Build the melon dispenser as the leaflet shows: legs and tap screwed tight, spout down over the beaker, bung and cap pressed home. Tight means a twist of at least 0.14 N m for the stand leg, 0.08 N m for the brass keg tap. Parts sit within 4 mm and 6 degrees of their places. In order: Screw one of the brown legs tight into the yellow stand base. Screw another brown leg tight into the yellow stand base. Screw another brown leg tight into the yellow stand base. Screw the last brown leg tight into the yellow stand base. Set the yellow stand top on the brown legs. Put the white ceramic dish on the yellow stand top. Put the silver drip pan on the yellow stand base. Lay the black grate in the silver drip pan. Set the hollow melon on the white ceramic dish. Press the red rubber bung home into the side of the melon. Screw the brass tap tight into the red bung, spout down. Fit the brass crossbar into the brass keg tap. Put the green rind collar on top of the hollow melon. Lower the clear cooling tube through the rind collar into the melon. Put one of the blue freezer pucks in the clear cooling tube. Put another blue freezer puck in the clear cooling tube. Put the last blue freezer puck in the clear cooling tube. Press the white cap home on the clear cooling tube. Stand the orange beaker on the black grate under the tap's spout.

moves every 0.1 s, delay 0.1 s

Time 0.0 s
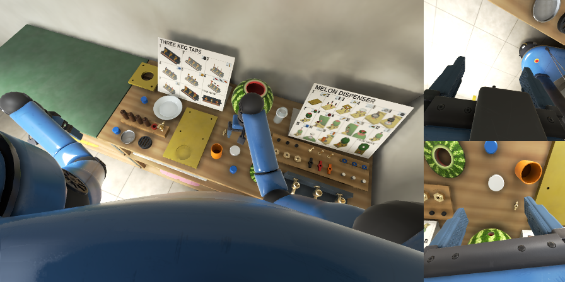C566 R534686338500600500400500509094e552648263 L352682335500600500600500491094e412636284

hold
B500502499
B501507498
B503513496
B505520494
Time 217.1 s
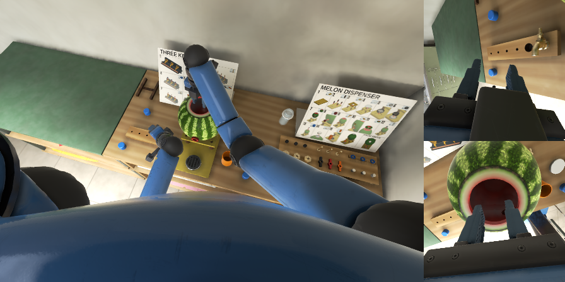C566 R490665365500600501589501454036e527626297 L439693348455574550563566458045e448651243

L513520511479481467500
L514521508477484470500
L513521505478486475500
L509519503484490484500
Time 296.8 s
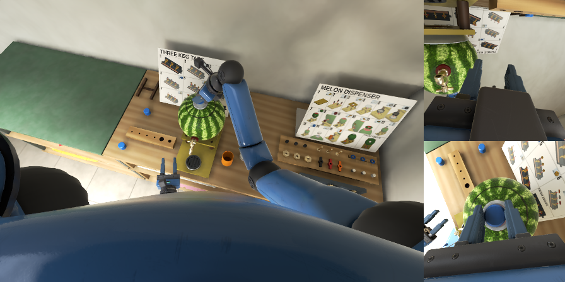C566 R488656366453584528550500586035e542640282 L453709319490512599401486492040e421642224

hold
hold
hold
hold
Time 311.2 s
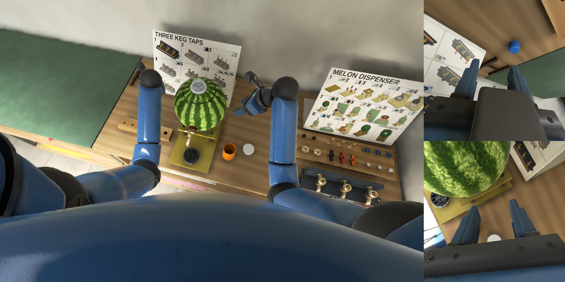C566 R529662357455584529556502583050e557647268 L435679387474587543408491463050e450645284

L468511518509496502500
L462515521510495502500
L461518524512496502500
L464519523512497502500
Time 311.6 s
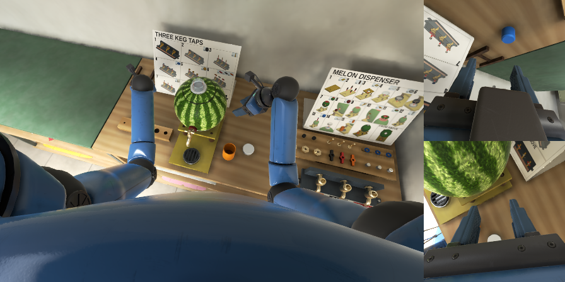C566 R529662357455584529556502583050e557647268 L420685396469579552410494456060e447645285

L469520518511497501500
L477519513509498501500
L487517507506499501500
L494512503
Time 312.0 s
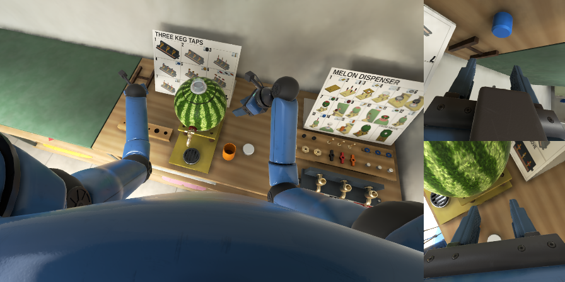C566 R529662357455584529556502583050e557647268 L408695403465570562412499452060e443643289

L498506500
L500501500
hold
hold
L500509500501500499500
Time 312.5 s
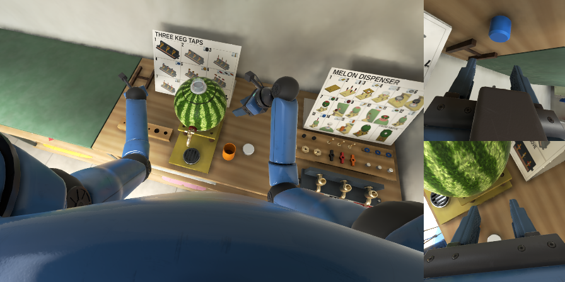C566 R529662357455584529556502583050e557647268 L407696403465570563412499452060e443643289

L500520501
L500524501
L501523500
L501520499
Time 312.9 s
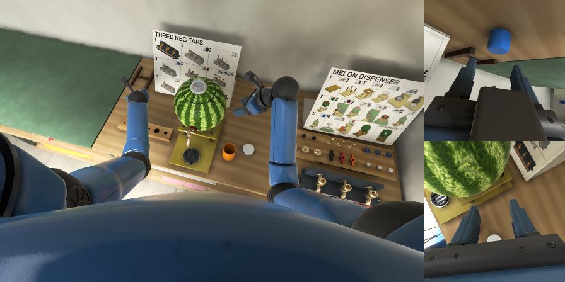C566 R529662357455584529556502583050e557647268 L407704404466569563412501452060e442642292

L501513499
L500506500
hold
hold
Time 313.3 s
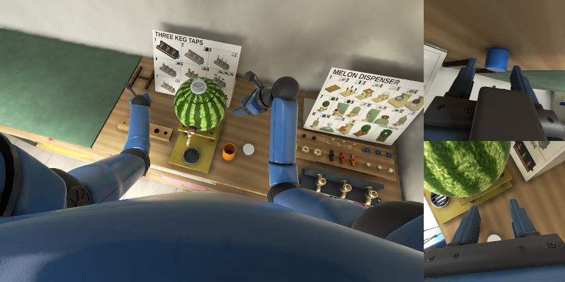C566 R529662357455584529556502583050e557647268 L407710404466569563412500452060e442641293

L500500499500499500471
hold
hold
L500499500
